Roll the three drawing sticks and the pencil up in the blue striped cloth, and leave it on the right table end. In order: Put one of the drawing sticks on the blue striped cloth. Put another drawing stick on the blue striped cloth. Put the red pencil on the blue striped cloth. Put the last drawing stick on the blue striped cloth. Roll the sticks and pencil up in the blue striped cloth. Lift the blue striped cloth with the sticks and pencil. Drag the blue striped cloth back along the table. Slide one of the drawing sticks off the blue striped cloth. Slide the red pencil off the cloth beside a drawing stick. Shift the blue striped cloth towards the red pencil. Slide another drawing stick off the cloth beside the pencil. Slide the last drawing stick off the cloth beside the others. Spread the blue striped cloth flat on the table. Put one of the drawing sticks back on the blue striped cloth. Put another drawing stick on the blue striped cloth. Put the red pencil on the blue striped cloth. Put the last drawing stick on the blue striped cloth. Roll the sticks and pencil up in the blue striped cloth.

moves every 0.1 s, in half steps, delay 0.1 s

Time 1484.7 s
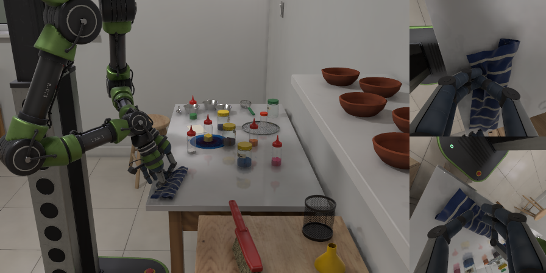C522 R455666574500591542433469567014t500484646i512515647m488515647e376609509 L462673602521598500595479477000t500502643i512499645m488500644e408612688

L498502501
R500498500497498500500
L498500501
R501498502
R501500502499498498500 L501498502
R503500503497496497500 L501496502
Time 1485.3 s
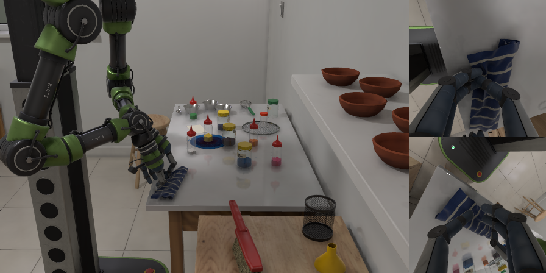C522 R455665574500591541432470567014t500484646i512515647m488515647e377609508 L462673602521598500595479477000t500502643i512499645m488500645e408612688

R503500503496496498500
R504500502496496498500 L500496500
R504500502496496498500 L500496500
R503498503495494497500 L500494500
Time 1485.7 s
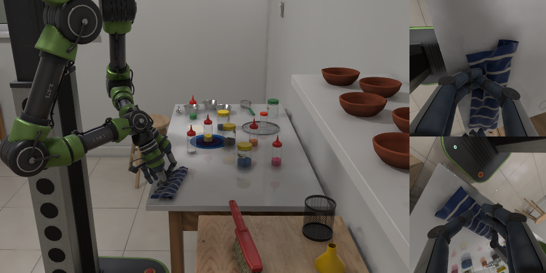C522 R456666574500592539430472566014t500484646i512515647m488515647e378610508 L462673603521598500595480477000t500502643i512499645m488499645e408612688

R503498503495494497500 L500492500
R504498502495494497500 L500492500
R504498502495494497500t500501500i500499500m500499500 L500492500
R504498502495494497500 L500492500
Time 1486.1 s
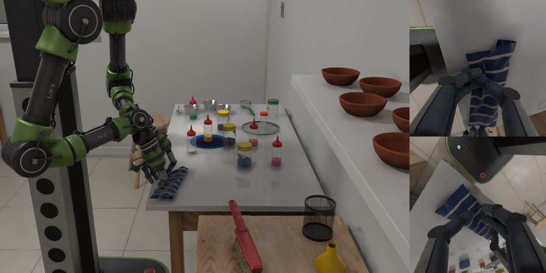C522 R456665575501593536427476564014t500484646i512515647m488515647e380610508 L462672603521598500595480477000t500502643i512499645m488499645e407611688

R504498505495494497500 L500492500
R505498503495494497500 L500492500t500489494i500509495m500509495
R505498503495494497500 L500492500t500500499i500499499m500499499
R504498502493494495500 L502494499t500508502i500493501m500492501
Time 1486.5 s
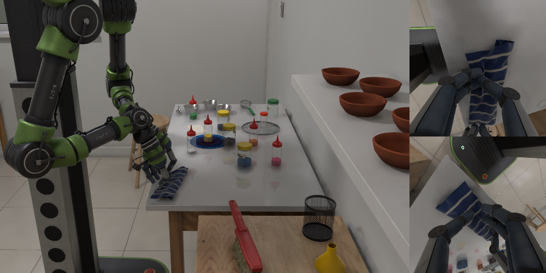C522 R457665575501594533425479562012t500485646i512514647m488514647e381611508 L462670603521598500595480477000t500502643i512498645m488499645e407611688

R504500502492494496500 L502494499t500508502i500493501m500492501
R504498502493494498500 L504494499
R504498505495492497500t500501500 Li500496501
R504498505495494497500 L504494499t500502501
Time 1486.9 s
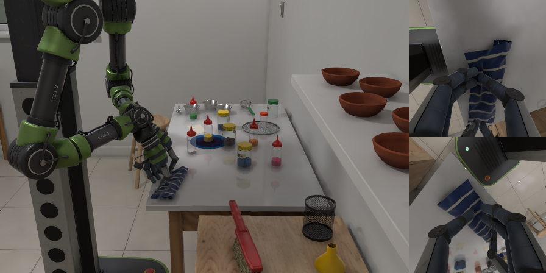C522 R458665576502596529422483560012t500485646i512514647m488514647e384612508 L463669603521598500595480477001t500510645i512491646m488491646e407611688

R504498505495494497500 L504494499m500499501
R504498505495494497500 L504492499
R504498505495494497500i500499500m500499500 L504494499
R503498503493494495500 L503494500
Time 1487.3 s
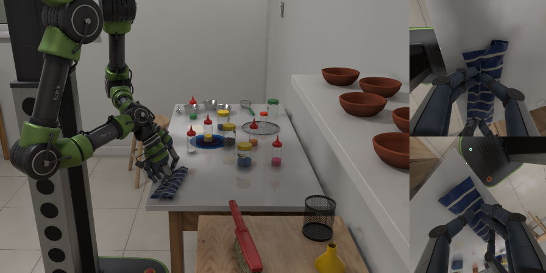C522 R459665576503597526419487558011t500486646i512514647m488514647e385612508 L464668602521598500595480477004t500511645i512490646m488490647e406612687

R503498503493494495500 L503496500t500501500i500499500m500499500
R503498503495494497500 L504496499
R505498503495492497500t500501500i500499500 L504496499501502502500
R505498503495494497500 L504496499
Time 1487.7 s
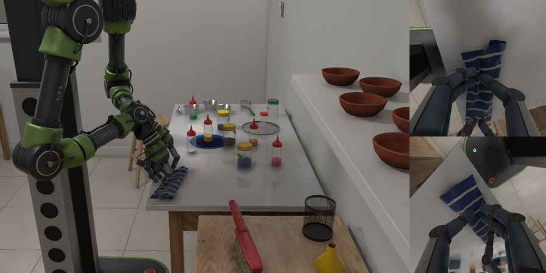C522 R459664577504597522417491555010t500486646i512513647m488513647e387613508 L464667602521598500595480477005t500512646i512489646m488489647e406612687

R504498505495494497500 L506494501i500499500
R504500505495494497500 L506496501
R505500503495494497500 L506496501
R504500502495494497500 L504496499
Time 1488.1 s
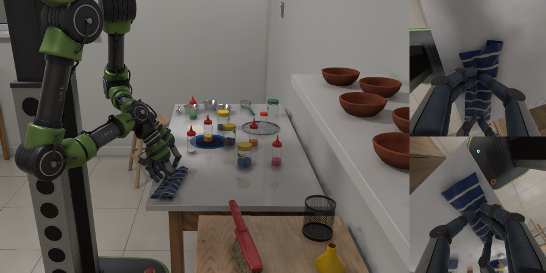C522 R460664577506598519415495552009t500487646i512512647m488513647e389614508 L465667602520598501595480476006t500512646i512489647m488489647e405612686

R504500502495494497500 L506496498t500501500
R504500502495492497500 L506498498
R507502502495492497500 L507498499
R507502502495492497500 L506498501
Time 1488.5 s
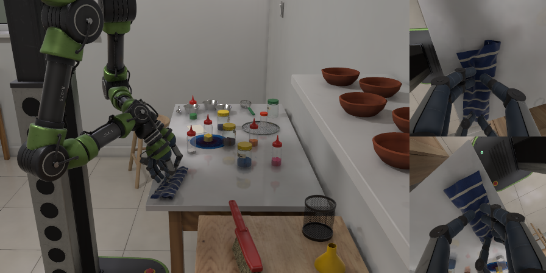C522 R461664578507598516412498548009t500487646i512512647m488513647e390614509 L467666602520598501595480476007t500513646i512488647m488489647e404612685

R507502505495494497500 L507498499
R507502505495494497500
R507502505495494497500 L506500498498500501500
R508502504495492497500 L504500499
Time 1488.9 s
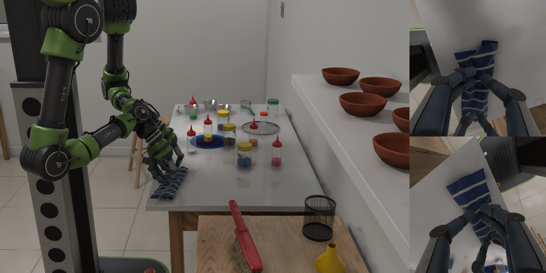C522 R463665578508599513411501545009t500487646i512512647m488513647e391615509 L468666602520598500595480476007t500513646i512488647m488489647e404613684

R507502502495492497500 L507500499
R507502502495494497500 L506500501501500502500
R505502503495494497500 L507500499
R505502503495494497500 L507500499
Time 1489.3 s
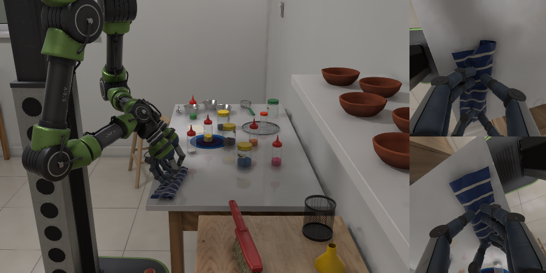C522 R464665579509599510409504541009t500487646i512512647m488513647e392615510 L469666602519598500595481476007t500513646i512488647m488489647e403613683

R505502503495492497500 L507500499m500499500
R507502502495492497500 L506500498
R505502503495492497500 L506500498498500501500
R505502503495494497500 L507500499
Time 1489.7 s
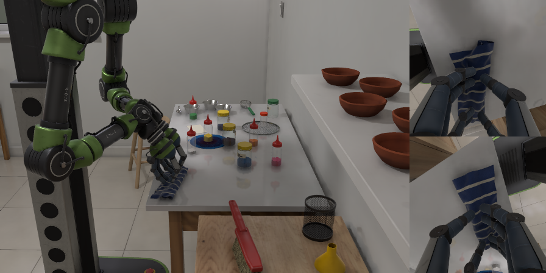C522 R465666579511599508407507536009t500487646i512512647m488513647e393615511 L470666602519598501595482476007t500513646i512488647m488488647e403613682

R505502503495494497500 L507502499500500503500
R508502504495494497500 L507502499
R508502504495494497500 L507502496
R507502505496494498500 L506500498
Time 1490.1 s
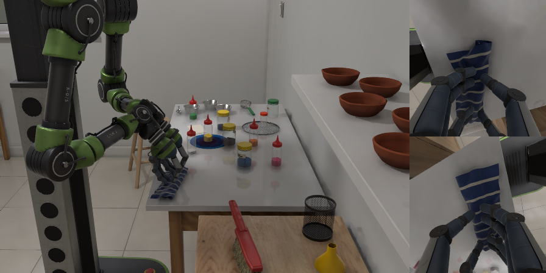C522 R467666580513599505406510533009t500487646i512512647m488513647e394616512 L472667602518598500596483476008t500513646i512488647m488488647e402614680

R505504503496492498500 L506500498
R504502502496494498500 L504500499
R504502502495494497500 L504502499
R504500502 L504502499500500503500
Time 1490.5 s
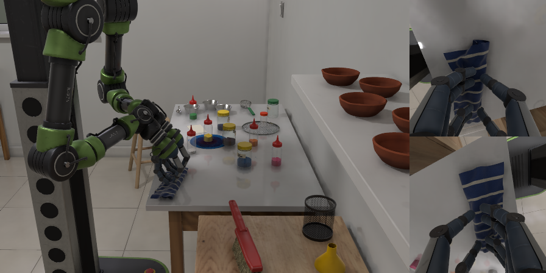C522 R468667580514599503405512529009t500487646i512512647m488513647e395616512 L473667601518598500596483476008t500513646i512488647m488488647e402614679

R504500502496494498500 L504500499
R504500502 L504500499
R503500500497496497500 L504500499
R501500502
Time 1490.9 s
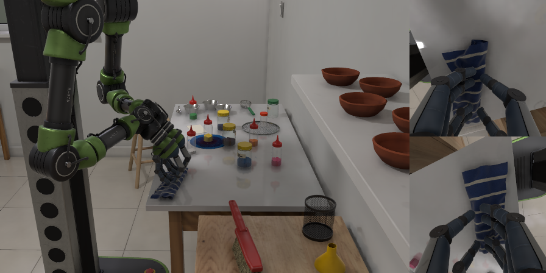C522 R469667581515599501404514525009t500487646i512512647m488513647e396617513 L474667601516599500596484476008t500513646i512488647m488488647e401614678

R501500502499498498500
R500500503499498498500
hold
hold
